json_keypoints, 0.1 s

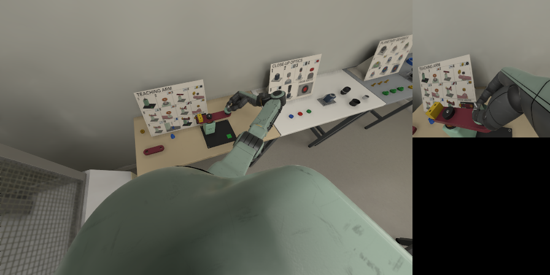R 481 -474 200, 22 79 -58, 96 -28 -2, 2, tips 21 41 148, 22 69 150, 8 54 76, -13 52 67. Base. Head -34 60. Camera 85 -38 830, 41 -28 -87, -56 -83 0
{"arm": {"points": [455.2, -568.1, 269.0, 471.0, -470.8, 199.8, 491.8, -476.9, 199.3], "thumb": [20.6, 40.9, 148.5], "index": [22.0, 69.2, 150.2], "middle": [8.4, 54.4, 75.9], "ring": [-13.4, 51.7, 67.2]}, "base": [0.0, 0.0, 0.000], "head": [-0.595, 1.049]}

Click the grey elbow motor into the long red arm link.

{"arm": {"points": [454.4, -567.7, 263.9, 470.8, -470.7, 194.5, 490.4, -476.4, 194.1], "thumb": [25.4, 69.6, 137.0], "index": [26.9, 38.7, 136.2], "middle": [8.4, 53.6, 76.4], "ring": [-13.4, 51.8, 67.2]}, "head": [-0.592, 1.049]}
